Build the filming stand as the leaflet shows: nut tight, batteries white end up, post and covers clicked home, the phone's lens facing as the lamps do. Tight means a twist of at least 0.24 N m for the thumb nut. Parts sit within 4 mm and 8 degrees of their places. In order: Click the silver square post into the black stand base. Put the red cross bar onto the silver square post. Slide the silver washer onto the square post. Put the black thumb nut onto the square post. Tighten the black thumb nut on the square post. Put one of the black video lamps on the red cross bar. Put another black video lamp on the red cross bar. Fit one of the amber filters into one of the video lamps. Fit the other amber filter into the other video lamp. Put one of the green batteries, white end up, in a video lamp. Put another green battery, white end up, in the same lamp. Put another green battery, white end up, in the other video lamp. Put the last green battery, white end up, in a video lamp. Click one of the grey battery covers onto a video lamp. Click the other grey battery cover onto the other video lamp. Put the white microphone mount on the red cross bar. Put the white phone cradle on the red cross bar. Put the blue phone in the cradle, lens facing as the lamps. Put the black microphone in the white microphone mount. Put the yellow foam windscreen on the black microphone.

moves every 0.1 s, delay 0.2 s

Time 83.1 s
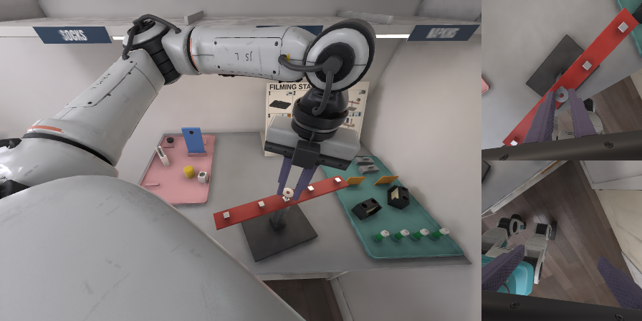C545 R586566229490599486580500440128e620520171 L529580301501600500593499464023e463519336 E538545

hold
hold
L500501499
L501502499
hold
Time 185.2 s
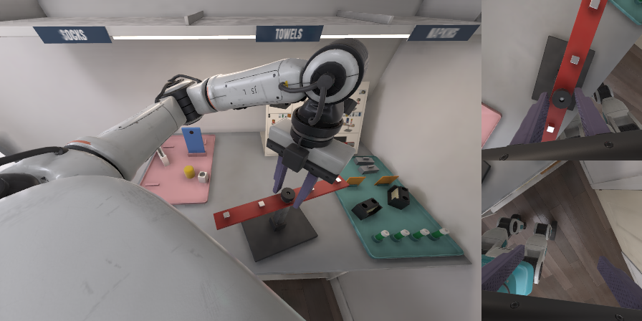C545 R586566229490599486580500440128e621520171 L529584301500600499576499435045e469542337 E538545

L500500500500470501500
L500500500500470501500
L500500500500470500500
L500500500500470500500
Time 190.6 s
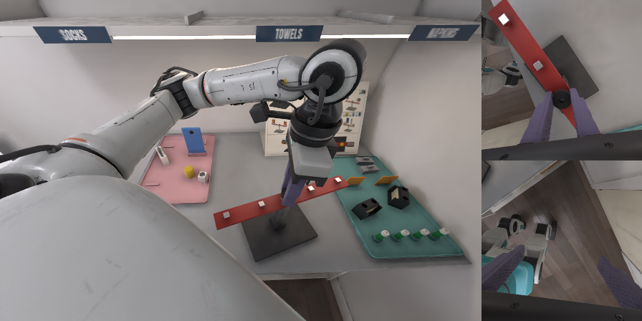C545 R586566229490599486580500440128e621520171 L529584300499600500512500599029e468539338 E538545

L500500500500514500500
L500500500500516500500
L500500500500515500500
L500500500500515500500
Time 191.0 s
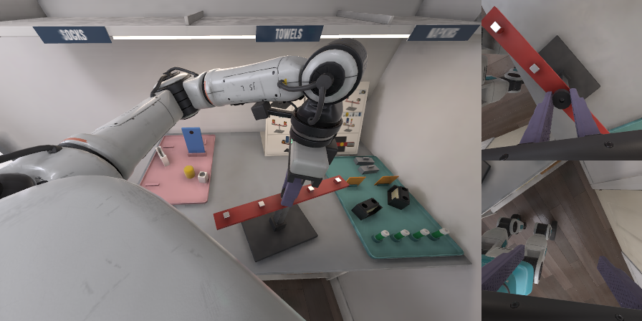C545 R586566229490599486580500440128e621520171 L529584300499600500527500596029e468539338 E538545

L500500500500515500500
L500500500500515500500
L500500500500515500500
L500500500499515500500
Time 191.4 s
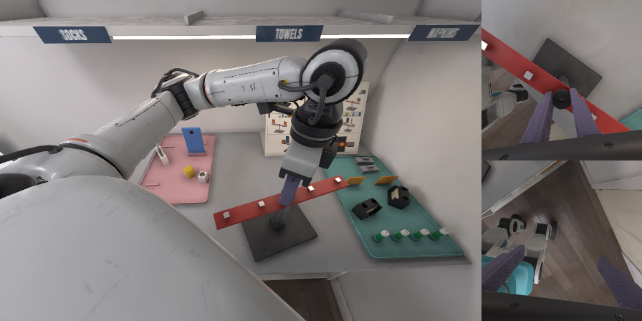C545 R586566229490599486580500440128e621520171 L529584300499600500548500588029e468539337 E538545

L500500500499515500500
L500500499500515500500
L500500499500515500500
L500500500499515500500
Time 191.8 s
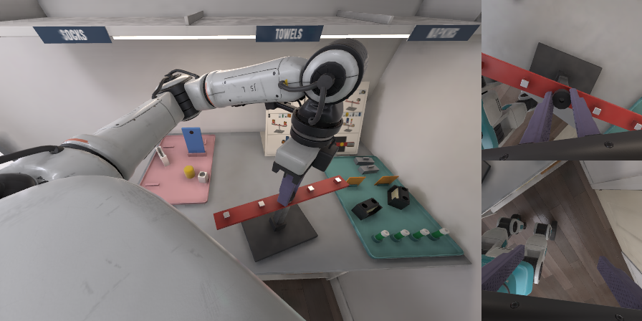C545 R586566229490599486580500440128e621520171 L529584301499600500567500574029e469540337 E538545

L500500500499515500500
L500500499499515500500
L500500499499515500500
L500500499499515500500
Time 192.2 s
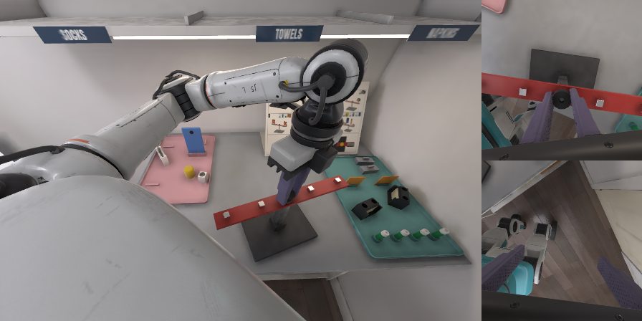C545 R586566229490599486580500440128e621520171 L529584301499600500582500557029e469540337 E538545

L500500499499513500500
hold
hold
L500500500499501500500
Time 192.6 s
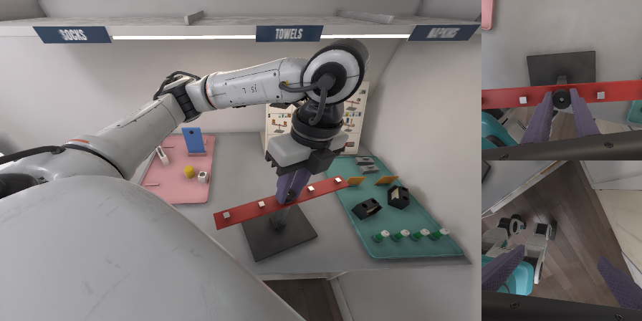C545 R586566229490599486580500440128e621520171 L529584301500600500592500539029e469541337 E538545

L500500500499513500500
L500500499499527500500
L500500499500534500500
L500500499499536499500
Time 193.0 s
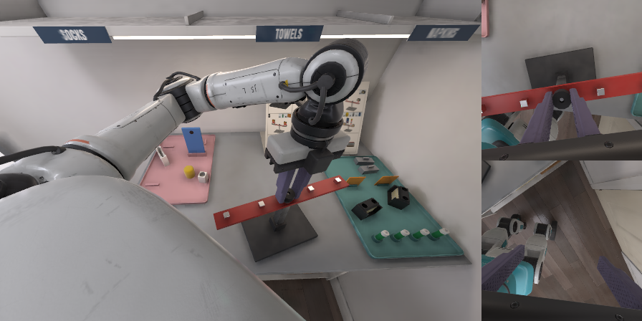C545 R586566229490599486580500440128e621520171 L529584301500600500597500526029e469541337 E538545

L500500500499537499500
L500500500499537500500
L501500500500536500500
L500500500500536499500
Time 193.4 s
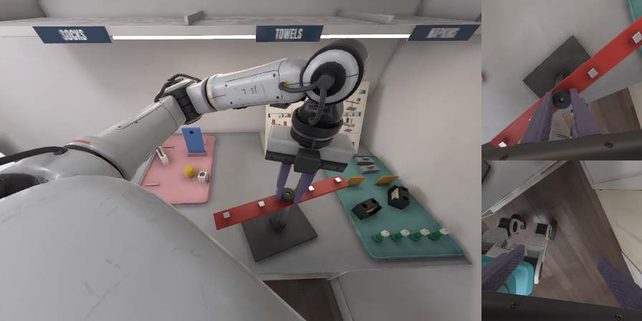C545 R586566229490599486580500440128e621520171 L529584301500600499596500471029e469542337 E538545

L500500500499536499500
L501500500499536499500
L500500500499537499500
L500500500500537499500
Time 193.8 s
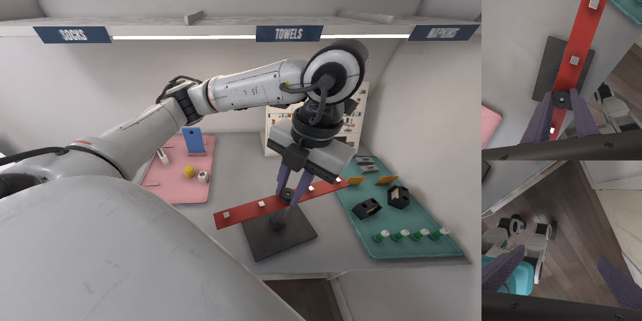C545 R586566229490599486580500440128e620520171 L529584301500600499566499425029e470543337 E538545

L500500500500536500500
L500500500499536500500
L500500500499535499500
L500500500499524500500
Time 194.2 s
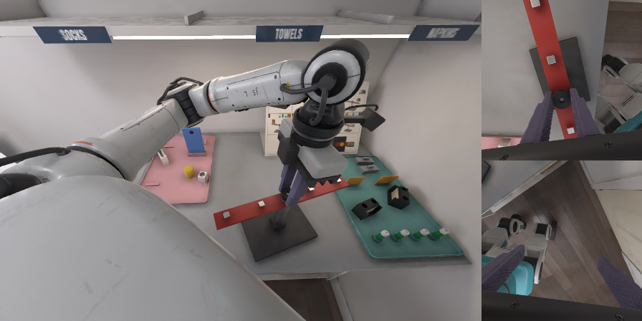C545 R586566229490599486580500440128e621520171 L530584302499600499516499401029e470544337 E538545

hold
L500500500500502500500
hold
L500500500500500500516
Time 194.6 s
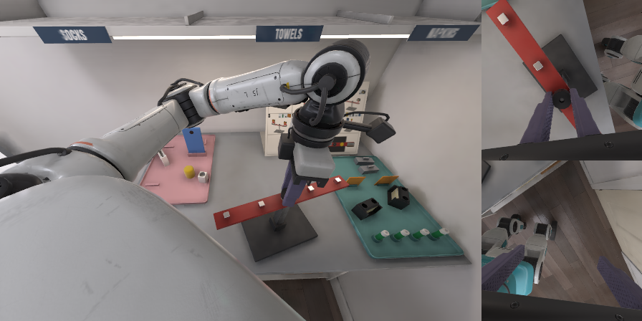C545 R586566229490599486580500440128e621520171 L530584302499600499488498401029e470544337 E538545

hold
hold
hold
hold
hold
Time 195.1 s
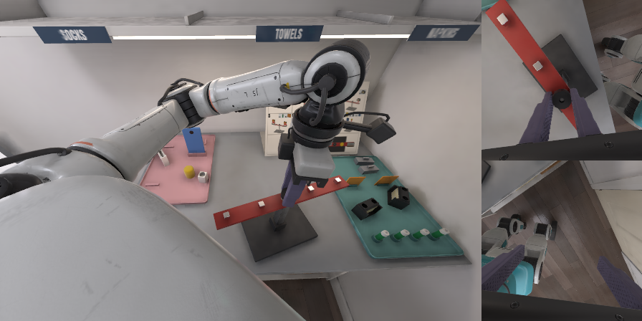C545 R586566229490599486580500440128e621520171 L530584302499600499487499401041e470544337 E538545

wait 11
L500500500500495500500
L500500500500483500500
L500500500500473500500
L500500500500470500500
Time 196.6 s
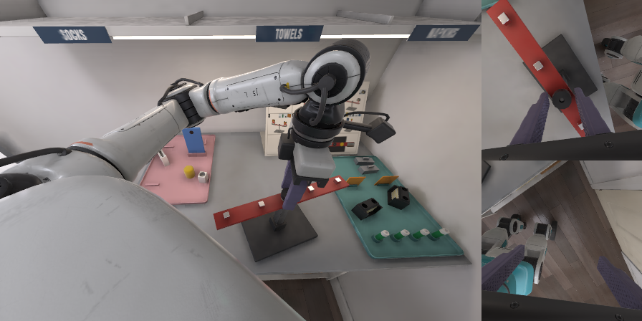C545 R586566229490599486580500440128e621520171 L530584302499600499490499400045e470544337 E538545

L500500500500470501500
L499500500500470501500
L499500500501470500500
L500500500501470500500
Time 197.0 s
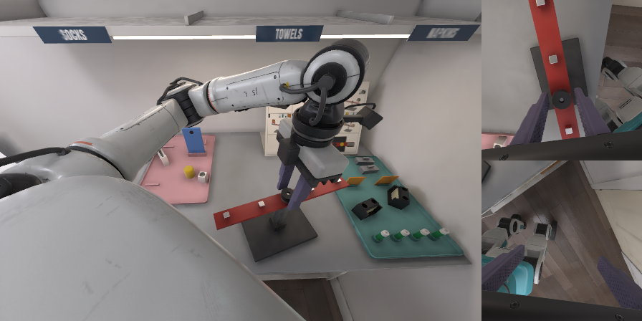C545 R586566229490599486580500440128e621520171 L530584301499600498533499406045e470544337 E538545

L500500500500470500500
L500500500500470500500
L500500500500470501500
L500500500500470501500
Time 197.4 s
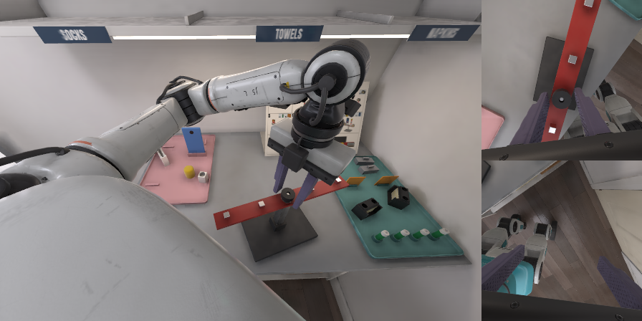C545 R586566229490599486580500440128e621520171 L529584301500600499572500431045e470543337 E538545

L501500500500470500500
L501500500500470500500
L500500500500470500500
L500500500500470500500
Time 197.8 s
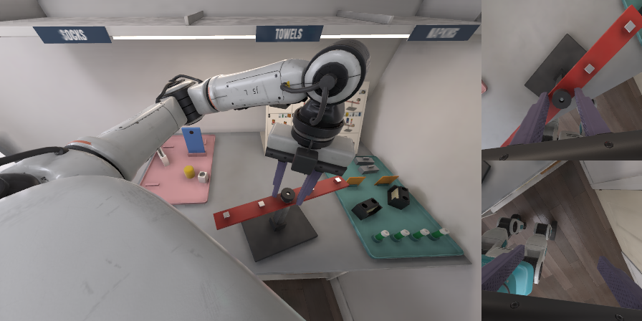C545 R586566229490599486580500440128e620520171 L529585301499600499595500470045e470542337 E538545

L500500500500470500500
L500500500501469500500
L499500500501470500500
L500500500500470500500
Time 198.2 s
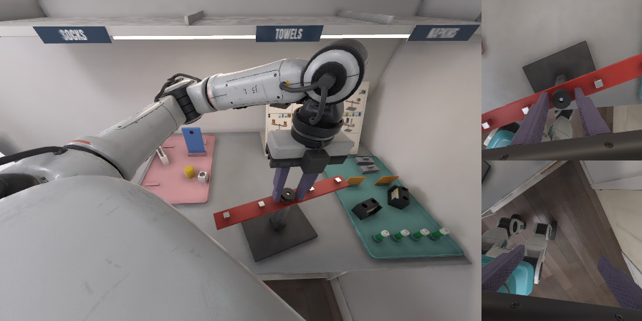C545 R586566229490599486580500440128e621520171 L529584301500600499599501516045e469542337 E538545

L500500500500470501500
L500500500500470501500
L500500500500470500500
L500500500500470500500
